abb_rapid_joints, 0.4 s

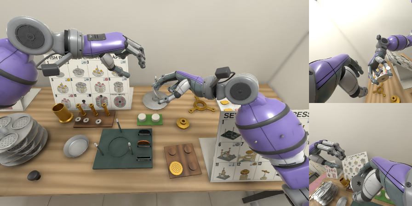R joints 31 32 -20 120 70 -59 49, 416 -16 315, -18 86 -47, 98 21 0, 49, tips 15 15 125, 24 79 126, 6 78 125, -10 41 59. L joints 61 51 -38 115 98 -52 -26, 443 61 387, 21 -48 -85, -27 81 -52, 38, tips 15 -21 124, 23 -74 126, 6 -73 125, -10 -40 66. Torso joints 526. Base. Head 0 48. Camera 99 0 620, 67 0 -74, 0 -100 0
T_ROB_R: MoveAbsJ [31.2,32.5,-19.8,120.2,70.2,-59.2,48.9], vmax, fine, tool0;
T_ROB_R: g_MoveTo 49.0;
T_ROB_R: Set_thumb [14.9,14.6,124.6];
T_ROB_R: Set_index [24.0,78.9,125.6];
T_ROB_R: Set_middle [6.5,78.4,125.1];
T_ROB_R: Set_ring [-10.1,41.2,59.4];
T_ROB_L: MoveAbsJ [60.7,50.7,-38.0,114.6,98.0,-51.7,-25.7], vmax, fine, tool0;
T_ROB_L: g_MoveTo 37.7;
T_ROB_L: Set_thumb [15.2,-20.5,124.4];
T_ROB_L: Set_index [23.3,-73.7,125.5];
T_ROB_L: Set_middle [6.3,-72.7,125.3];
T_ROB_L: Set_ring [-10.4,-39.8,65.6];
Set_torso [525.8];
Set_base [0.0,0.0,0.0];
Set_head [0.0,48.0];

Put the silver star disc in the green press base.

T_ROB_R: MoveAbsJ [28.8,30.1,-20.3,118.3,68.5,-55.4,48.1], vmax, fine, tool0;
T_ROB_R: g_MoveTo 34.2;
T_ROB_R: Set_thumb [15.9,20.5,123.5];
T_ROB_R: Set_index [23.8,76.0,125.5];
T_ROB_R: Set_middle [6.5,75.4,124.5];
T_ROB_R: Set_ring [-10.0,41.3,59.3];
T_ROB_L: MoveAbsJ [64.3,44.5,-43.0,112.2,99.8,-60.0,-28.0], vmax, fine, tool0;
T_ROB_L: g_MoveTo 24.3;
T_ROB_L: Set_thumb [15.3,-26.8,124.4];
T_ROB_L: Set_index [23.3,-65.8,125.6];
T_ROB_L: Set_middle [6.3,-66.2,125.2];
T_ROB_L: Set_ring [-10.4,-39.7,65.6];
